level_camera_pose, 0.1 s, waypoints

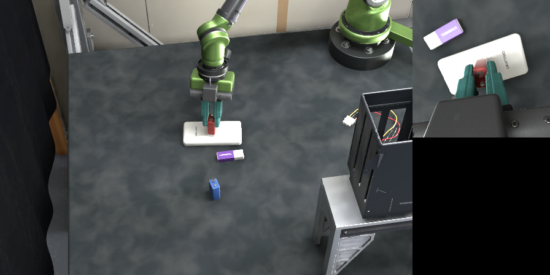R -26 1213 1067, -4 97 -24, -99 0 16, 16. Camera 1272, -2 77 64, 100 3 0
R494803517496597476401500516016

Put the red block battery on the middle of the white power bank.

R494804517496597476401500516050
